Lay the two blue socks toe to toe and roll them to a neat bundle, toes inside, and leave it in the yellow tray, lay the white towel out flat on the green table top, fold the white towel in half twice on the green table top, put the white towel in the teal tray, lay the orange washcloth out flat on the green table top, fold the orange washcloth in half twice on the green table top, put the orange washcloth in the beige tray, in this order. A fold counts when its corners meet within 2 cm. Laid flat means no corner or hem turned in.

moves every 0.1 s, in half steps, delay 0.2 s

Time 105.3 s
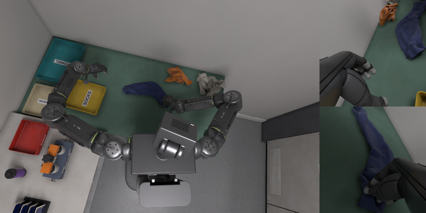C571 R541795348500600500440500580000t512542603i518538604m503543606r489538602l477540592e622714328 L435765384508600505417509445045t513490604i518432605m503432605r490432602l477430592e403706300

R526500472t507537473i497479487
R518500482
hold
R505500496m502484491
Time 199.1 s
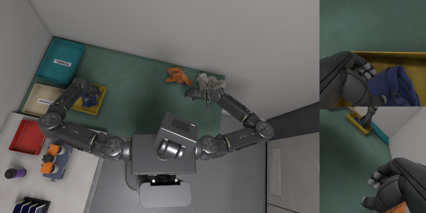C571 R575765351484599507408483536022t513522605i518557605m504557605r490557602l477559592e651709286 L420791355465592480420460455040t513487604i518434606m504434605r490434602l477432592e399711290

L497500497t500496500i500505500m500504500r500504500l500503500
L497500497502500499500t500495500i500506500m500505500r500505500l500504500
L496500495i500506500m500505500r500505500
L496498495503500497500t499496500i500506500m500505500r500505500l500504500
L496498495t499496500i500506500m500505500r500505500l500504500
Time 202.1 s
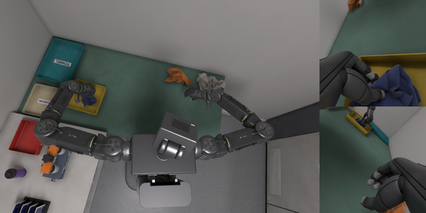C571 R575765351484599507408483536022t513522605i518557605m504557605r490557602l477559592e651709286 L418784358494600497414493450007t513477605i518458605m504458607r489460602l477460592e396710282

L484484500519496470500
L479490497518494472500
L474494494518494474500
L468498490516496476500
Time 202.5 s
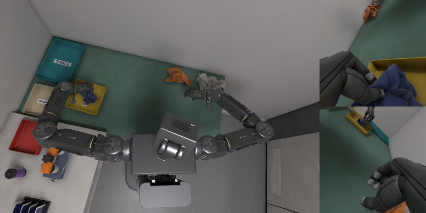C571 R575765351484599507408483536022t513522605i518557605m504557605r490557602l477559592e651709286 L417780359510599507415512449006t513477605i514458605m503458606r489460602l477460591e396711279

L465498487516496476500
L464498486516496476500e500518494
L468500488516496479500
L467504486514496480500
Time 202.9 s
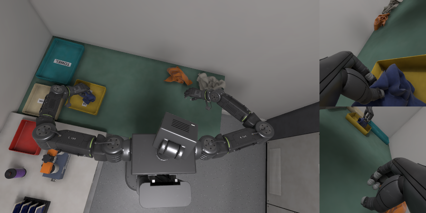C571 R575765351484599507408483536022t513522605i518557605m504557605r490557602l477559592e651709286 L413779358524596516419529449006t513477605i514458605m503458606r489460602l477460591e396712278

L463512482514496483500
L460520479511494482500
L459528474511494482500
L461532473511494482500
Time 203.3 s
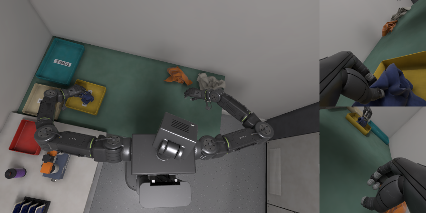C571 R575765351484599507408483536022t513522605i518557605m504557605r490557602l477559592e651710286 L408780357535591524424542450006t513477605i514458605m503458606r489460602l477460591e396717276

L469528476510496487500
hold
hold
hold
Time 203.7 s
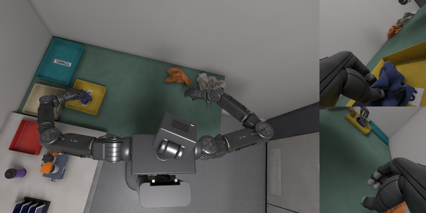C571 R575765351484599507408483536022t513522605i518557605m504557605r490557602l477559592e651710286 L401784354542585530430552451006t513476605i514458605m503458606r489460602l477460591e398726275

hold
hold
L495502497498494504500
L490504495497490505500
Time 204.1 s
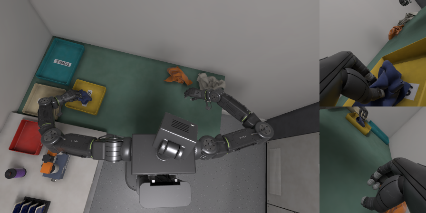C571 R575765351484599507408483536022t513522605i518557605m504557605r490557602l477559592e651710286 L401785353544584531431554451006t513476605i514458605m503458606r489460602l477460591e398727275

L488506495495486507500
L489506494495486507500
L490504495
hold
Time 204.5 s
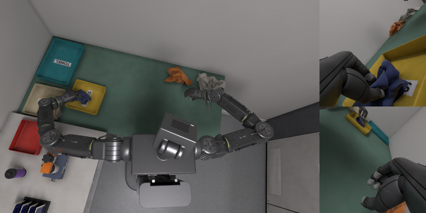C571 R575765351484599507408483536022t513522605i518557605m504557605r490557602l477559592e651710286 L399786353540586532432551447006t513476605i514458605m503458606r489460602l477460591e398727273

hold
L500500497500498500500
hold
hold
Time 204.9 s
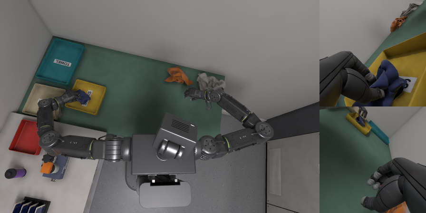C571 R575765351484599507408483536022t513522605i518557605m504557605r490557602l477559592e651710286 L398786352537587532433549444006t513477605i514458605m503458606r489460602l477460591e397726272

L502498499
hold
L502498499498500501500t501481494i502510496m501505497r500499500l499498500
L502498499497500503500t500489497i503502499m500497499r500493501l498493501
L500496497t500497499i502489501m500489499r500485501l499486501
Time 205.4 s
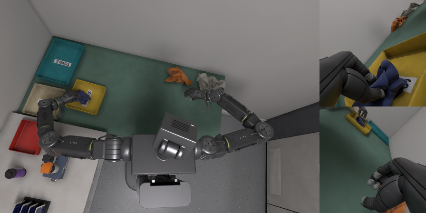C571 R575765351484599507408483536022t513522605i518557605m504557605r490557602l477559592e651710286 L398786352537587533434549444006t513477605i514458605m503458606r489460602l477460591e397726272

L500492497497500505500t500501499i502489500m500488499r500486500l500484500
L496488495495500507500t499502499i501488499m501490499l501489500
L492482494491500511500i501492498l501494499
L488474492486500515500i501496499m500498500
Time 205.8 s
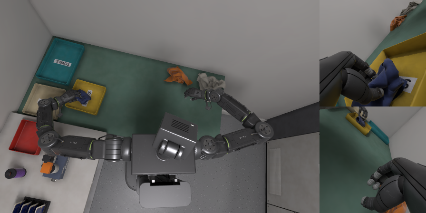C571 R575765351484599507408483536022t513522605i518557605m504557605r490557602l477559592e651710286 L398786352535588531433547443016t513476605i517448606m503447605r489446603l476446592e397725271

L489464491484500519500i500501500
L491458492483500520500t500498500i500498501r500501499l500502500
L498456494483498520500t501493499i499501500m500501500r500503499l500503500
L504456499484498519500t501487497i500504499m500503499
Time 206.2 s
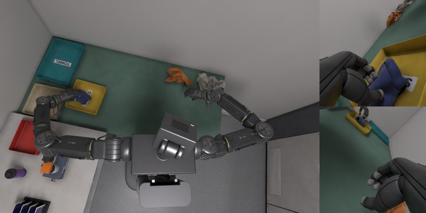C571 R575765351484599507408483536022t513522605i518557605m504557605r490557602l477559592e651710286 L396782351528593524429537440021t512477604i518443605m503443605r489444603l477442591e396719271

L511454504484496519500t500502500i500502500m500501500r500498500l500498500
L518454508484496519500
L523454512484496519500
L530458514485494516500t500504501
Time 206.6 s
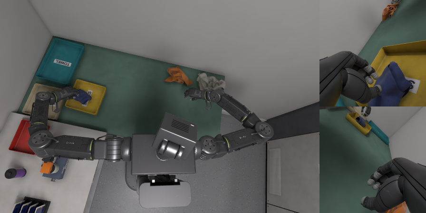C571 R575765351484599507408483536022t513522605i518557605m504557605r490557602l477559592e651710286 L396776351517597516427523436014t513471603i518445605m503445605r489445602l476444591e394710269

L537460516488492513500
L548462516489492509500
L561462519492490507500
L581464520494488505500
